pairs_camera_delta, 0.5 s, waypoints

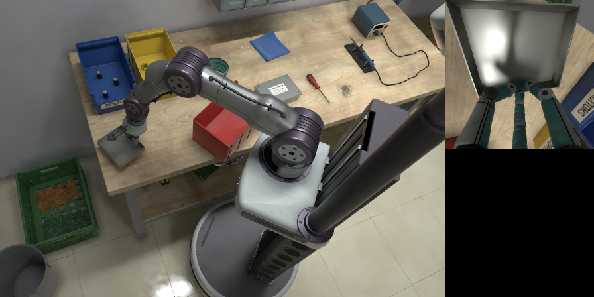R -296 -37 1154, -29 42 86, -24 -90 36, 0, tips 0 -4 121, 4 2 122, -6 4 123. Camera 1052, 13 -50 -86

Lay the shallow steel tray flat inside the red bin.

position x=+26 y=-67 z=-110 rotation rx=+0.3 ry=-0.3 rz=-1.0 grip=+33 thumb thumb_x=+0 thumb_y=+20 thumb_z=-16 index index_x=-27 index_y=-16 index_z=-27 middle middle_x=+30 middle_y=-17 middle_z=-29
